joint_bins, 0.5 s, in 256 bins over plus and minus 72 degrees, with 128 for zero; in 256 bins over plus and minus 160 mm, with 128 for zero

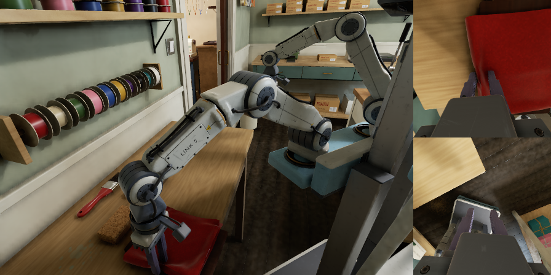R joints -34 24 97 0 60 21, 636 60 133, -1 0 -100, 23 -97 0, 30. L joints 100 51 68 0 61 -57, 188 726 35, 0 0 -100, 68 -74 0, 21. Torso joints 687. Camera -152 741 537, 80 -36 -48, -43 -90 -4

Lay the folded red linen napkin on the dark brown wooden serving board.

128 128 128 128 128 128 96 128 126 127 128 131 128 102 128
